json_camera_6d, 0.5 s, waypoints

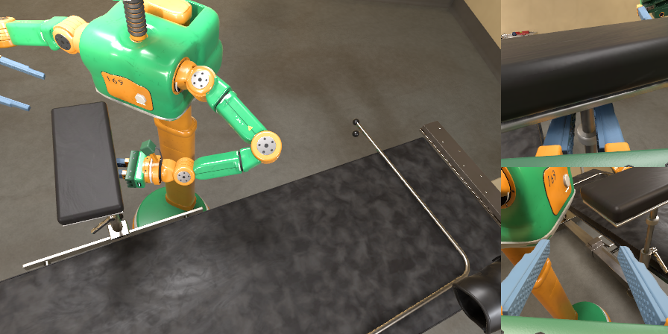R -537 -188 862, 90 31 32, -20 92 -33, 80. L -384 0 819, -99 -5 -10, -1 -84 55, 16. Camera 1058, 13 -55 -83
{"right": {"position": [-0.537, -0.188, 0.862], "rotation": [0.395, -0.230, -0.889, -0.205, 0.922, -0.330], "gripper": 0.080}, "left": {"position": [-0.384, 0.000, 0.819], "rotation": [0.107, -0.548, -0.830, -0.014, -0.835, 0.549], "gripper": 0.016}}

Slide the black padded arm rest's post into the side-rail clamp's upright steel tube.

{"right": {"position": [-0.537, -0.188, 0.863], "rotation": [0.396, -0.231, -0.889, -0.205, 0.921, -0.330], "gripper": 0.080}, "left": {"position": [-0.390, 0.029, 0.864], "rotation": [0.108, -0.548, -0.830, -0.022, -0.836, 0.549], "gripper": 0.000}}
